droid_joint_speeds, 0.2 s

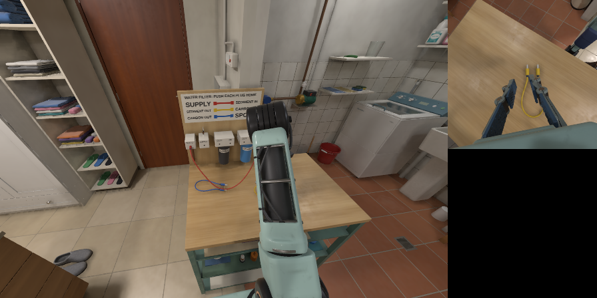R joints 3 48 -22 83 -7 61 114, 507 -263 148, -26 -31 -91, -77 64 0, 33. Torso joints 430. Base. Head -9 35. Camera 7 122 743, 80 -12 -58, -15 -99 0

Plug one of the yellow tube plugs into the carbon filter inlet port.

[0.09, 0.31, -0.03, -0.23, 0.27, 0.14, 0.38, 0.75, 0.000, 0.000, 0.000, 0.00, 0.00, 0.00]
